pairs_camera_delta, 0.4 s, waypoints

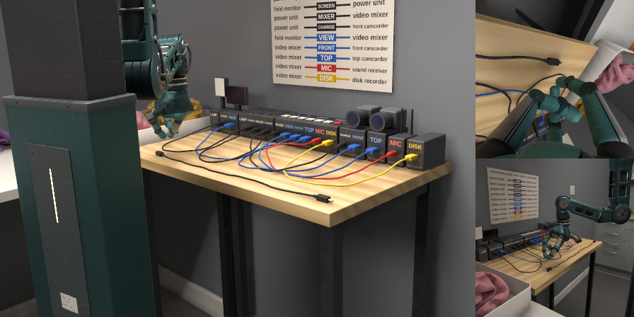R -187 -63 1426, -23 67 70, -42 -72 55, 17, tips 0 29 104, 10 6 152, -9 5 152. Base. Camera 355, -5 -97 -26

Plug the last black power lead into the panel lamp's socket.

position x=-17 y=+24 z=-4 rotation rx=-0.3 ry=-6.4 rz=-1.7 grip=-1 thumb thumb_x=+0 thumb_y=+0 thumb_z=+1 index index_x=+0 index_y=+0 index_z=+0 middle middle_x=-1 middle_y=+0 middle_z=+0 | base forward=+0 left=+0 turn_left=+0.0
